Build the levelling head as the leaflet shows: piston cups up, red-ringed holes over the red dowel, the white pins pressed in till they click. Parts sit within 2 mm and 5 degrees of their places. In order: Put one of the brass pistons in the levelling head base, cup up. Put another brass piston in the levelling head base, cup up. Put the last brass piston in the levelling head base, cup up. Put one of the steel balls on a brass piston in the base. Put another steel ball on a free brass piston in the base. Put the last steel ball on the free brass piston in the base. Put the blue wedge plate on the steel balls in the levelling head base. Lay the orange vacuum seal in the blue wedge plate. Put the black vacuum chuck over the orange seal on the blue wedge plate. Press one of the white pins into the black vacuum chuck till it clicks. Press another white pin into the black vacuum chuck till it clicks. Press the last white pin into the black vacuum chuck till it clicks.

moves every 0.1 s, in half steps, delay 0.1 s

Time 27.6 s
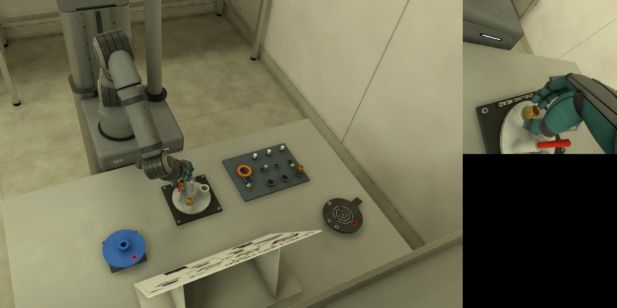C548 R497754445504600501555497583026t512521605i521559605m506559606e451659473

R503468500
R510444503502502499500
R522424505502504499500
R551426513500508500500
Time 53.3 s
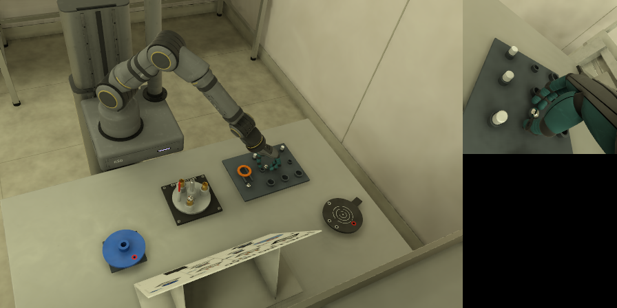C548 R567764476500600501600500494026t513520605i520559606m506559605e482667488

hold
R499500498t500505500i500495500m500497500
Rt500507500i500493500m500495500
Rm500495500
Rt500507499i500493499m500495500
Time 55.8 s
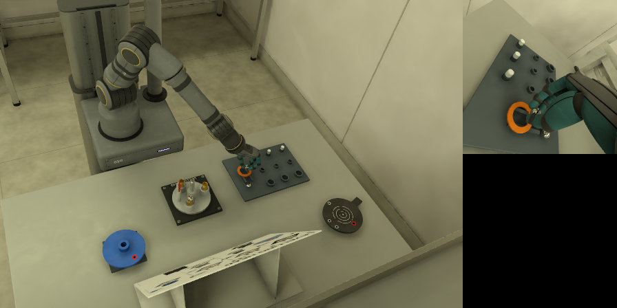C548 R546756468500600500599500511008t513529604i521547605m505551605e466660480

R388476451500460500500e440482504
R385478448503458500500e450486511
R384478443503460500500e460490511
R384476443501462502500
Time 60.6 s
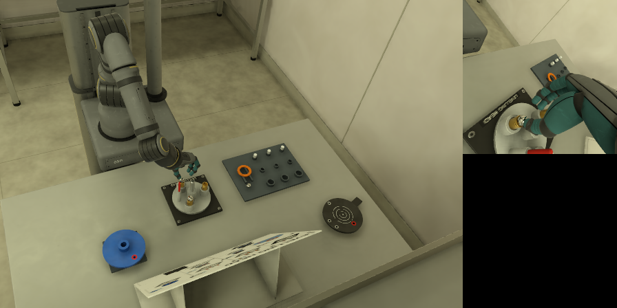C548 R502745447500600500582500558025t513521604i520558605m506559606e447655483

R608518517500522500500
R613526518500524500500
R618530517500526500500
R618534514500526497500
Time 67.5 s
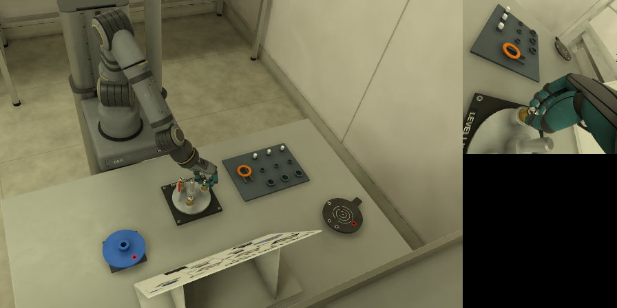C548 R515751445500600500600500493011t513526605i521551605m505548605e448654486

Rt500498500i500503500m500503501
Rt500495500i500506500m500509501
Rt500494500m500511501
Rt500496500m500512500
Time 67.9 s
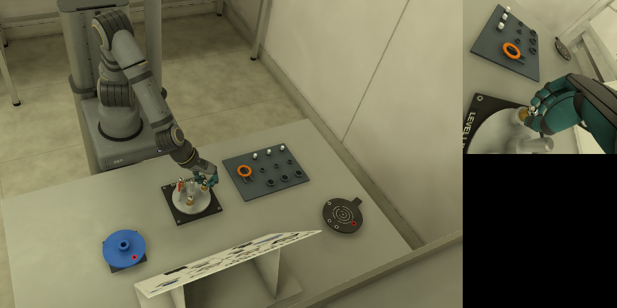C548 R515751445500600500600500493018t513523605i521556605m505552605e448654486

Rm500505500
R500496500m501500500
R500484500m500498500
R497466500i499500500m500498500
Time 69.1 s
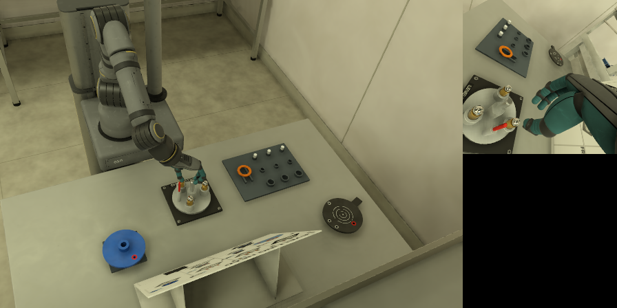C548 R499734428500600500599500511025t513520604i520558605m505558605e445654486

R408538409500472500500
R411544410500472500500
R409546411500474500500
R409546414500474500500
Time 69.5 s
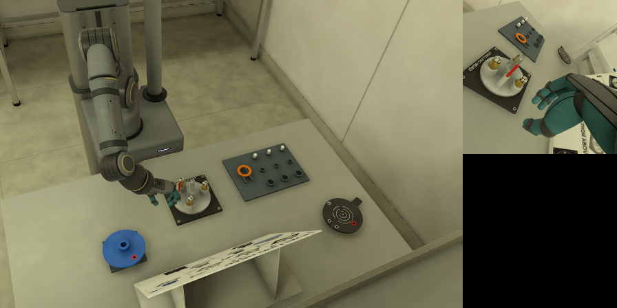C548 R482741412500600501596499528025t513520604i520558605m505558605e441661469

R410544415500476500500
R416542416498478501500
R429536426498484501500
R446532441498488501500
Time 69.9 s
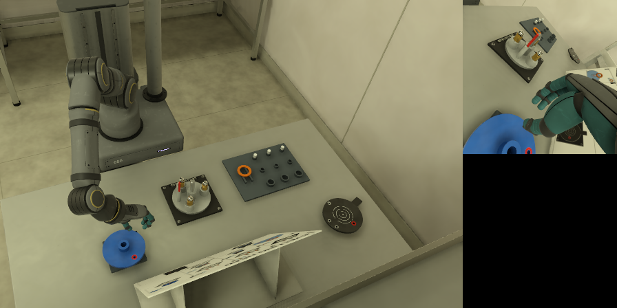C548 R469748398500600501591499540025t513520604i520558605m505558605e437669457

R463528460
R476526476
R489518489
hold
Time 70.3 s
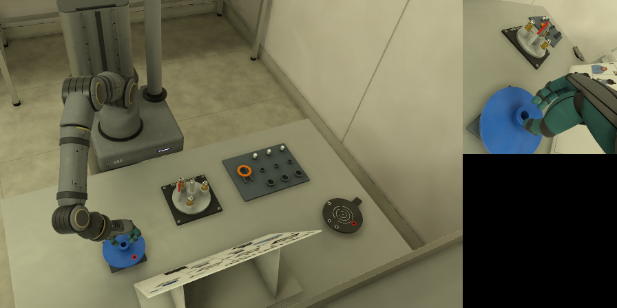C548 R462753391500600501590500544025t513520604i520558605m505558605e435678450

R499502498
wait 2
R501510502500498500500t500497500i500503500m500503500
R501518504t500492500i500509500m500508500
R501524504m500508500
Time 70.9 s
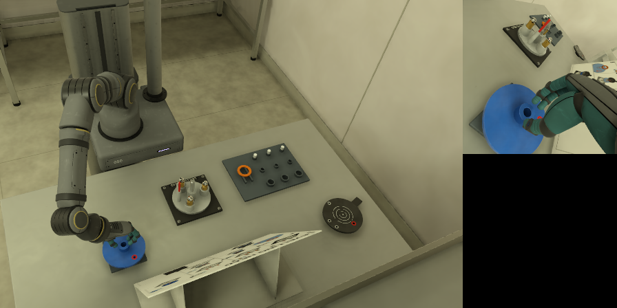C548 R462754391500600500590500544026t513520604i520558605m505559605e434679449

R501522502
R501518502i500502500
R500514500
R500508500
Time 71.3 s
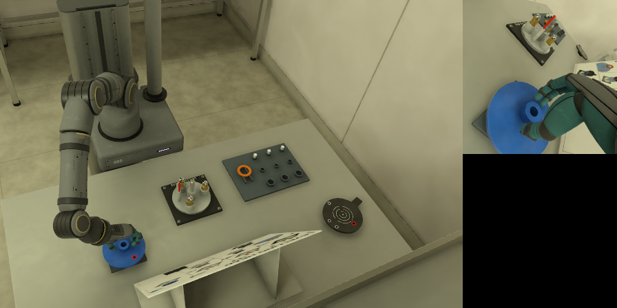C548 R462759392500600501589500545041t513513604i520567605m505566605e434680448

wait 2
R500500500
hold
Rt500503500i500497500m500497500
Rt500506500i500495500m500495500
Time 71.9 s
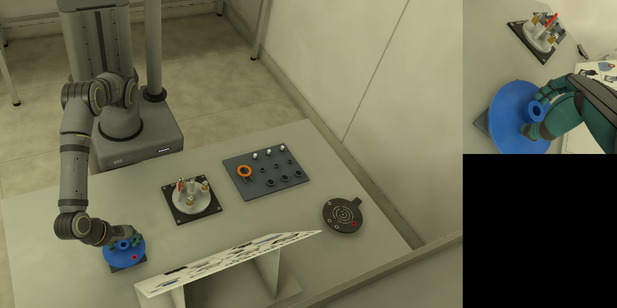C548 R462760392500600501589500545041t513513604i520567605m505567605e434681448

hold
Rt500505500i500495500m500495500
Rt500504500i500495500m500495500
Rt500504500i500495500m500495500
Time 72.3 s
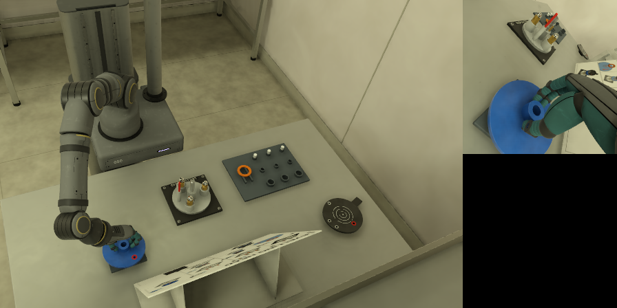C548 R462760392500600501589500545029t513519605i520560605m505560605e434681448

Rt500504500i500495500m500495500
Rt499500500i500499500m500499500
Rt500505499i500498499m500498499
Rt500510498i500496499m500497499
Rt501513497i499494499m500495498
Ri499494499
Rt501512497i499493499m500493498
Re514498499
Rt501512497i499493498e527496499
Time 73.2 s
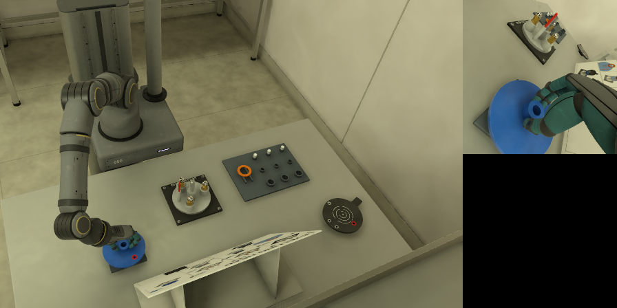C548 R462760391500600501589500545024t513521604i520558605m505557605e434681448

Rt501508498i499495499m500496499e534496498
Re534496498
Rt501509498
R500498500
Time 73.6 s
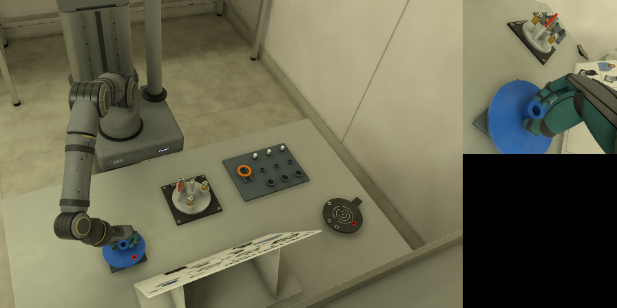C548 R462760392500600501589500545024t513521604i520558606m505557605e440680448

R502488499
R503476500
R508456507500508500500
R516440518500520500500
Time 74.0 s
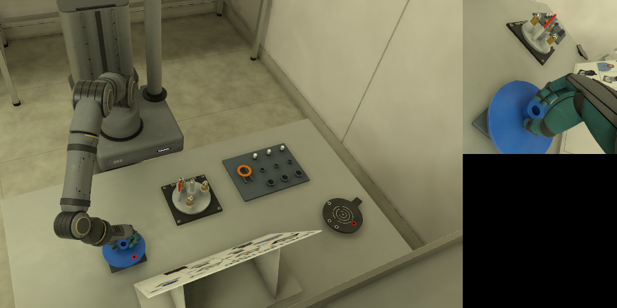C548 R462758391500600501589500545024t513521604i520558606m505557605e441679448

R525436529500532500500t501510497i500494498m500495498
R533444538500540500500t501512497
R535456541502544499500t501513497i499493498m500494498
R534464540502546499500
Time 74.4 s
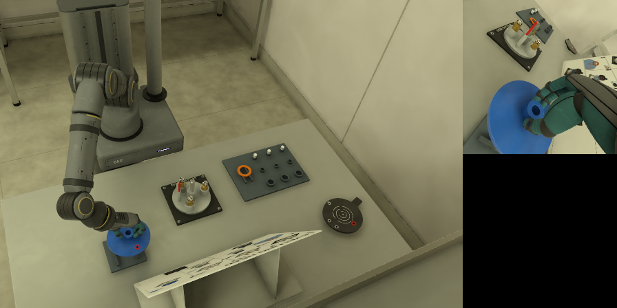C548 R466748396500600500596500529024t513521604i520558605m505557605e441669456

R533470538502546499500
R531474536500546500500
R531478536500546500500
R532480534500546500500
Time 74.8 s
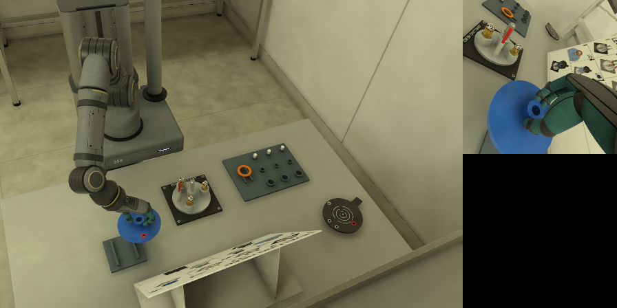C548 R472743403500600501600500501023t513521604i520558605m506557605e443660469

R530482532500546500500
R530484532500546500500
R529484533500546500500
R529484533502546499500
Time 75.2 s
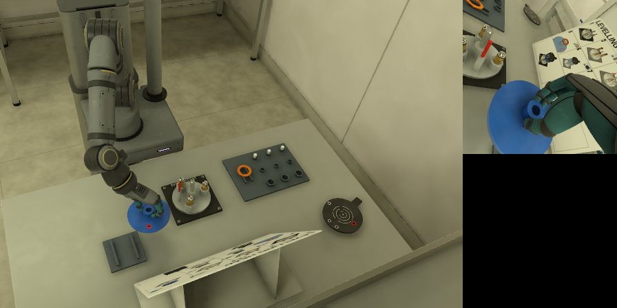C548 R479739410500600500595500468023t513521604i520558605m506556605e444654484

R528482532502546499500
R529482531500546500500
R529480531500546500500
R528480532500546500500
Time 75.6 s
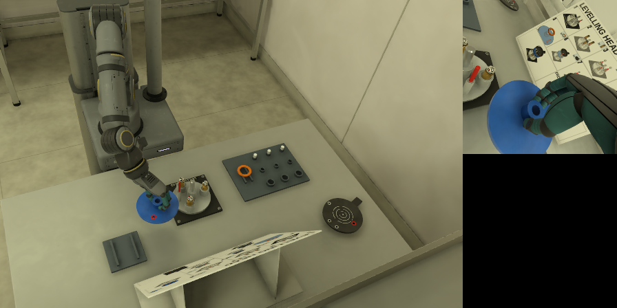C548 R484737416500600501582500442023t513521604i520558605m506556605e444652495

R526480530500546500500
R528480532500546500500
R528482532500548500500
R530482532502548499500
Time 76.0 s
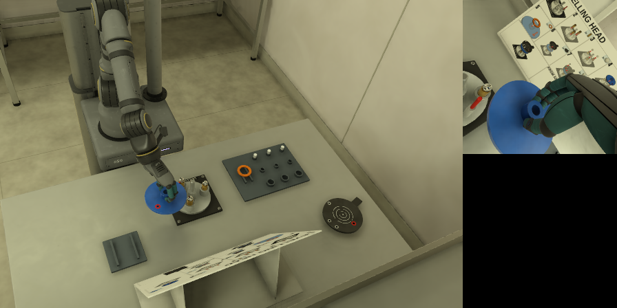C548 R490733422500600500562500422023t513521604i520558605m506556605e444652505

R532482531502548499500
R535480531502548499500
R538482536500548500500
R541484542500548500500
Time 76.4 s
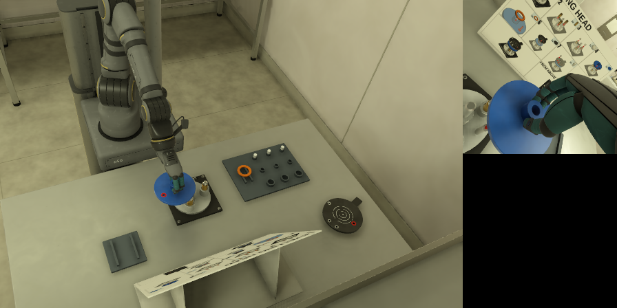C548 R496730428501600501537500407023t513521604i520558605m506556605e449653514

R544492547500546500500
R548500548500544500500e542522541
R541514542500534500500t502512497e535518526
R529526531
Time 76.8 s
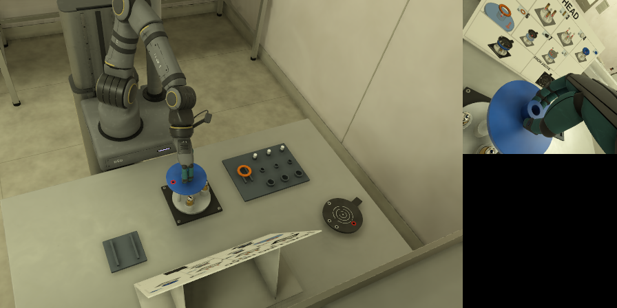C548 R504729436500600500510500400023t513521604i520558605m506556605e457657522

R514530517
R506528508
R502518503502500499500
hold
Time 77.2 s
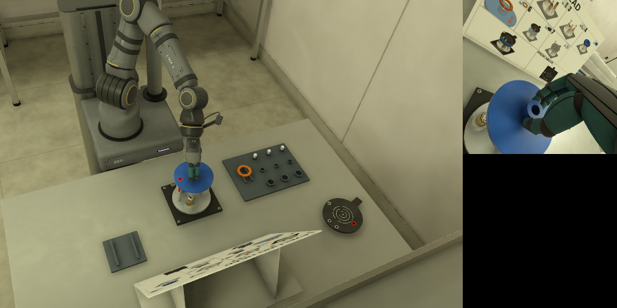C548 R507734440500600500504500400023t514521604i520558605m506556605e459658523

hold
hold
R496500501499496496500
R494504502498492494500
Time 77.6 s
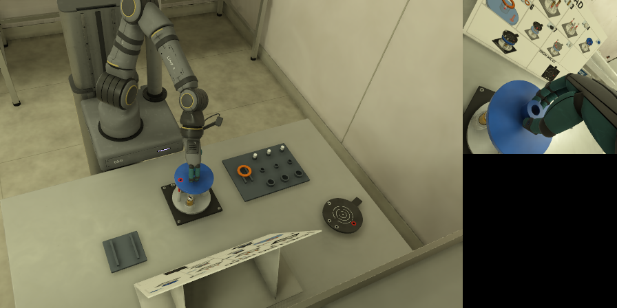C548 R507735440501600500504500400023t514521604i520558605m506556605e459657523

R494506502
R494506499
R498504497
R501504494
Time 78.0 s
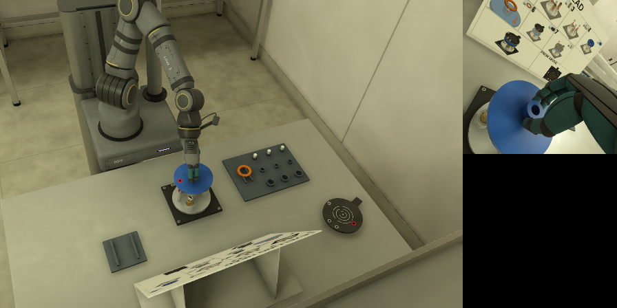C548 R506737440503600499508499400023t514521604i520558605m506556605e458657523

R502502496
R500500500
R498498504
R497498505
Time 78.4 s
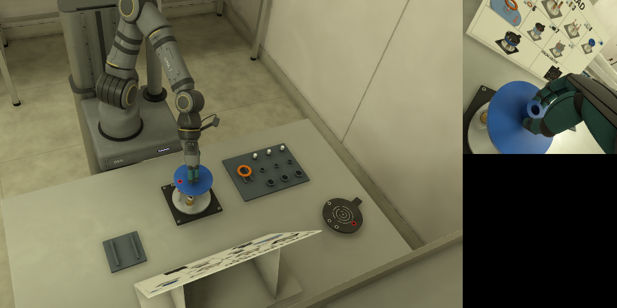C548 R507737440503600499508499400023t514521604i520558605m506556605e458657523

hold
R497500500
R498502497
R498504497
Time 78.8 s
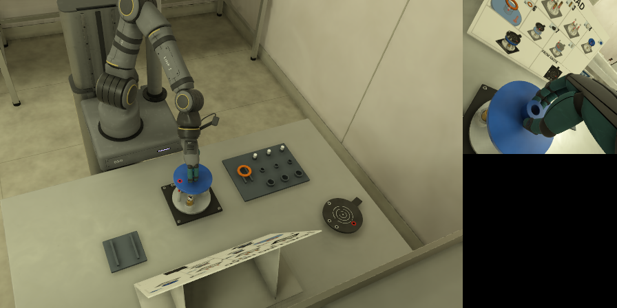C548 R506737441503600499508499400023t513521604i520558605m506556605e458657524

hold
hold
hold
R499502498
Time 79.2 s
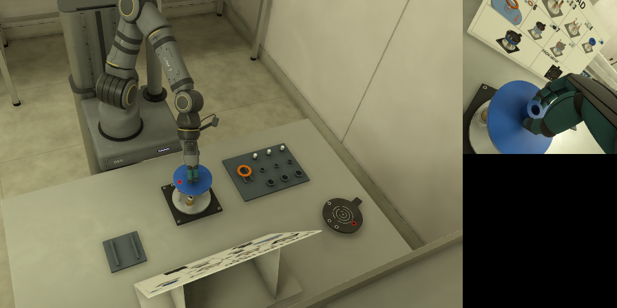C548 R506738441503600499508499400023t513521604i520558605m506556605e458657523

R499506498
R499512498
R499514498
R499518498
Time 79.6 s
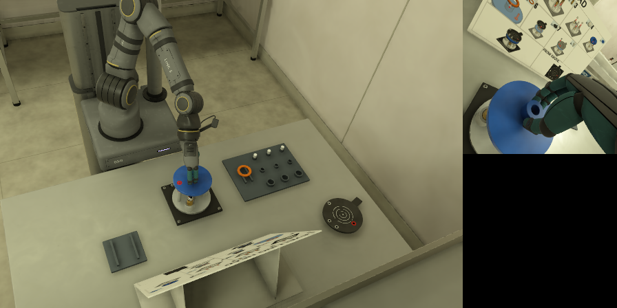C548 R506740441503600499508499400023t514521604i520558605m506556605e459658523

R499520498
R500518500
R500516500
R497510500
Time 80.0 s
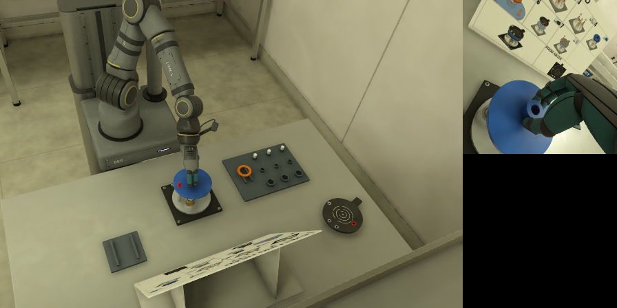C548 R506743441503600499508499400023t514521604i520558605m506556605e461658522

R499508498t500512497
hold
R499500498
hold
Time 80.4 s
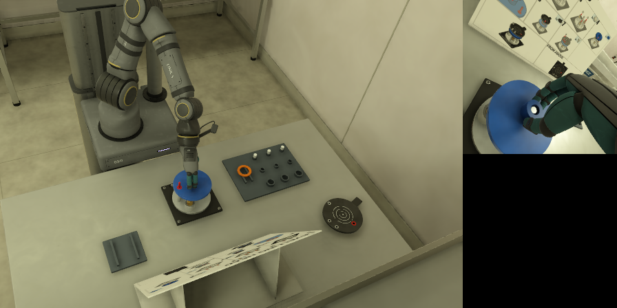C548 R506745441503600499508499400023t513522604i520558605m506556605e462658522

hold
R499500498t500509498i500494499m500496499
Rt500503500i500498500m500499500
Rt500499500i500501500m500501500
Rt500499500i499501500m500501500
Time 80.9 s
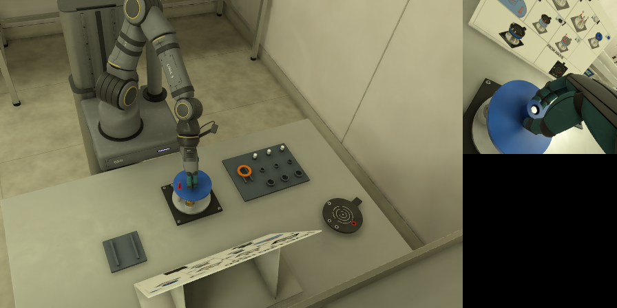C548 R506745441503600499508499400026t513520605i520560606m506557606e462658522

Rt500498500i499502500m500502500
Rt500498500i500502500m500502500
Rt500495500i500505500m500506500
hold
Ri500502500
Rt499498500
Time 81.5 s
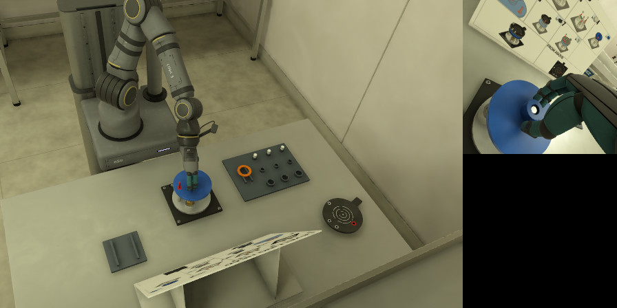C548 R506745441503600499508499400035t513516605i520565606m506563606e462658522

R499496498
R500486497
R504474499500498500500
R519472511500492500500
R536476523500484500500
